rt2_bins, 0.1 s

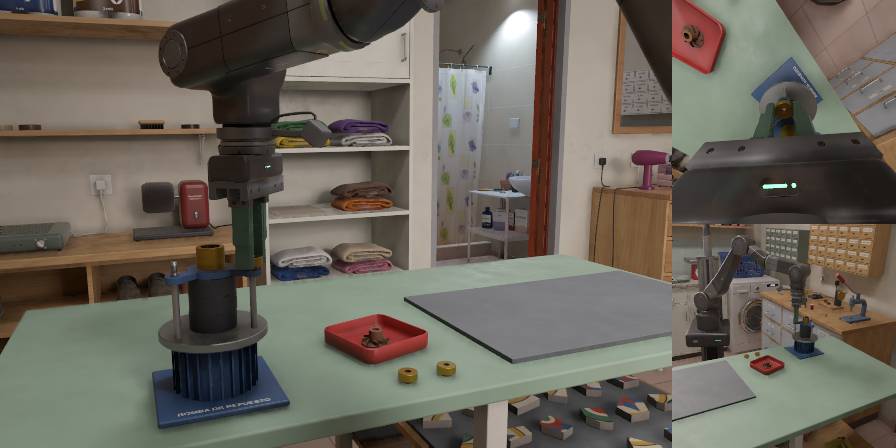R 495 460 176, 1 1 -100, -97 25 0, 25. Camera -165 350 318, 99 1 -16, 1 -100 -1

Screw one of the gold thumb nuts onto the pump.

0 128 128 128 128 128 116 207
